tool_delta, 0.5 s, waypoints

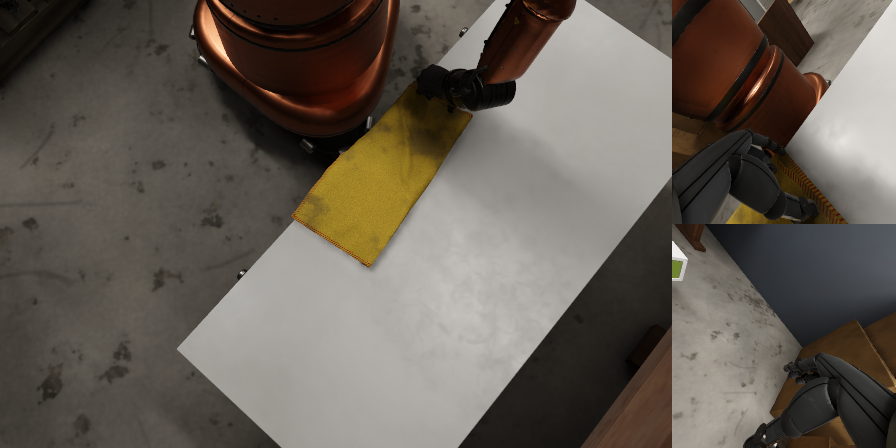R -533 969 687, 1 100 0, -66 1 -75, 81, tips 13 -10 103, 18 89 104, 3 90 105, -11 90 102. L 152 1216 600, 3 100 -2, 69 -3 -72, 44, tips 13 -1 104, 12 -78 106, 6 -36 62, -9 -34 56. Camera 1678, -3 96 27, 100 3 0

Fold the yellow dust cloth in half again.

R500500500499499500500 L501506504500500497507t500503500i500492499m500500500r500500499
